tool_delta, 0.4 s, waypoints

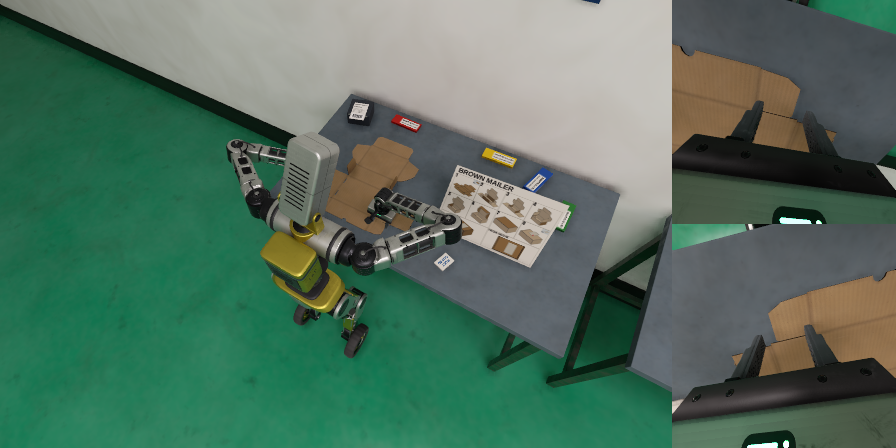R 61 1395 777, -7 100 4, -85 -8 53, 56. L -218 1396 953, 6 100 -4, -85 8 52, 56. Base. Camera 1459, -8 87 49, 100 9 0

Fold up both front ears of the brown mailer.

R501500527501501501500 L501501526500500501500 B500500500
